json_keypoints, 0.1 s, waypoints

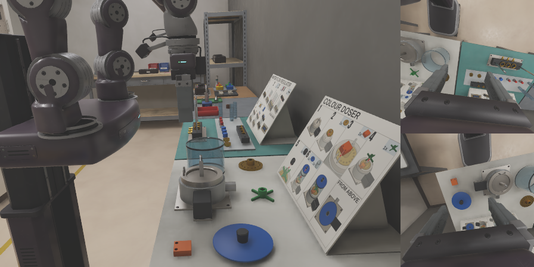R 310 -164 303, 0 0 -100, 0 100 0, 94. L 254 369 343, 0 0 -100, 1 100 0, 86. Base. Camera 350 -811 443, -2 96 -29, 100 1 -5
{"right": {"points": [310.1, -163.7, 423.5, 310.0, -220.8, 303.5, 309.9, -106.8, 303.5]}, "left": {"points": [253.9, 368.3, 463.1, 254.4, 421.7, 343.4, 253.2, 316.0, 342.8]}, "base": [0.0, 0.0, 0.000]}

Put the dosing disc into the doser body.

{"right": {"points": [300.5, -238.8, 408.5, 300.4, -295.9, 288.5, 300.4, -181.9, 288.5]}, "left": {"points": [313.7, 328.6, 403.1, 317.9, 364.9, 283.3, 310.2, 293.6, 282.9]}, "base": [0.6, -0.5, 0.000]}
